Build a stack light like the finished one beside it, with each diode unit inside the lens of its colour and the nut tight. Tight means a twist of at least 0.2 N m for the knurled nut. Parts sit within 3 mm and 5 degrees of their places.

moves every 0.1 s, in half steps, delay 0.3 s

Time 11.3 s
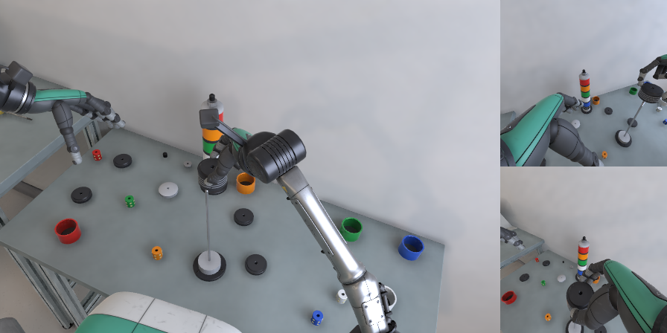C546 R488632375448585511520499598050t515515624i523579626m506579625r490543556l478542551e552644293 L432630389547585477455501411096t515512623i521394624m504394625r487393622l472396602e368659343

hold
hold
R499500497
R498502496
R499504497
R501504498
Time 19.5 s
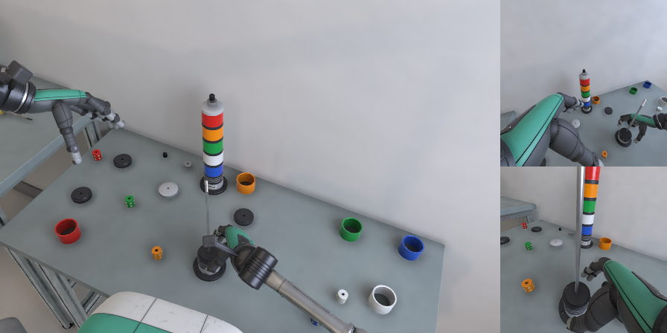C546 R488705375448585512520499598077t515501624i524592626m506593626r490541566l479539560e572678288 L432630389547585477455500411096t515512623i521394624m504394625r487393622l472396602e369660344

R585480463
R584492453t500502500i500499500m500498500
R583498447497500501500t500508500i500494500m500492500
R584500445t500511500i500490500m500488500
R584500445t500511500i500490500m500488500
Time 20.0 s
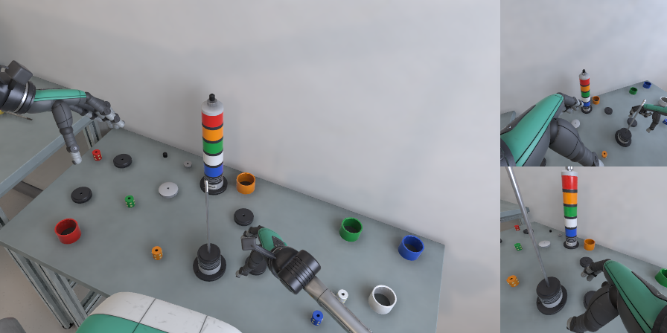C546 R507698368448584512521498598077t515501624i524592626m506593626r490541566l479539560e581677273 L432630389547585477455501411096t515512623i521394624m504394625r487393622l472396602e368659343

R584500445t500509500i500491500m500495500
R587502445498498499500t500503500i500496500m500496500
R588504446t500502500i500497500
R577512453t500503499i500497499m500496499r500500499
R559522463497500501500t500501500i500499500m500499500r500499500
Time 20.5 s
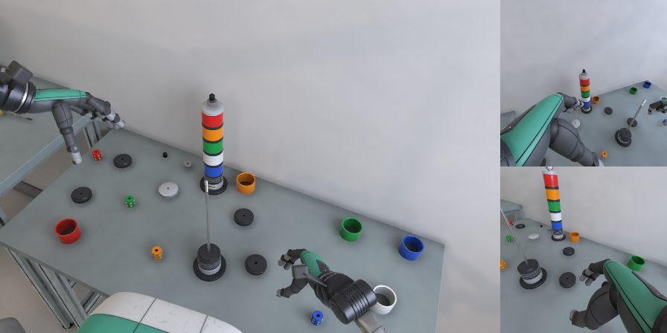C546 R529698353448584512521499598052t515513625i524581626m506580626r490541566l479539560e587680250 L432630389547585477455501411096t515512623i521394624m504394625r487393622l472396602e368660343

R538530476
R524536484i500501500m500501500 L500500500
R515534490
R509526493r500501500
R504514498
